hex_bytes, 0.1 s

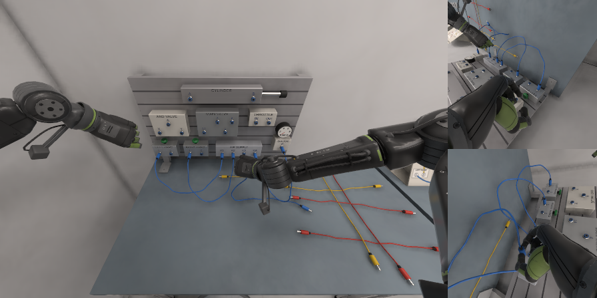R 100 456 402, 33 70 63, -93 13 34, 2, tips 17 34 106, 19 58 108, 6 44 63, -10 43 56, -22 41 51. L -327 302 409, -29 61 73, -86 -50 7, 13, tips 18 -27 107, 17 -67 108, 6 -44 75, -10 -40 66, -21 -39 60. Base. Head 0 40. Camera 1446, 0 65 76, 100 0 0

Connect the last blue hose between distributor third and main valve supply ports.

7BA82382B78B7E6786FE9800800800800800800800800800800800800800800800800800800800800800DC3800800800800800800800800800800800800800800800800800800800800
